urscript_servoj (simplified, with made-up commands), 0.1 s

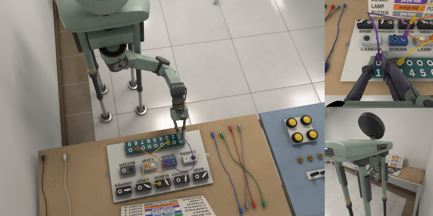R joints -108 46 69 132 119 84 -2, 639 256 98, 73 -5 -69, -5 -100 1, 13. Torso joints 607. Base. Camera 1059 -34 1533, -37 15 -92, 24 97 6
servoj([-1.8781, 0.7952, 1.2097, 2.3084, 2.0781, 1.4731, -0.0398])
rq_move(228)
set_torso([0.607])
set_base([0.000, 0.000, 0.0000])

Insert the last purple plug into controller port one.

servoj([-1.9070, 0.7591, 1.2541, 2.3060, 2.1160, 1.4607, -0.0188])
rq_move(255)
